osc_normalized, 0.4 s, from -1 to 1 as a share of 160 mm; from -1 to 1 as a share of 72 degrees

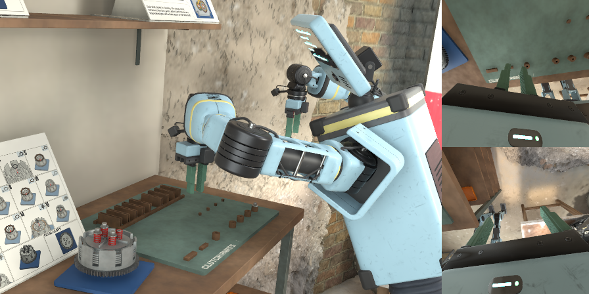R 416 -358 192, 0 0 -100, 11 -99 0, 100. L 429 324 148, 0 1 -100, -38 -93 -1, 21. Base. Camera -226 1566 602, 42 -88 -24, -89 -45 9

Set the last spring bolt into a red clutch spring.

[0.000, 0.000, 0.000, 0.000, 0.000, 0.000, -0.82, -0.094, -0.554, -0.086, 0.000, -0.001, 0.205, 0.62, 0.000, 0.000, 0.000]
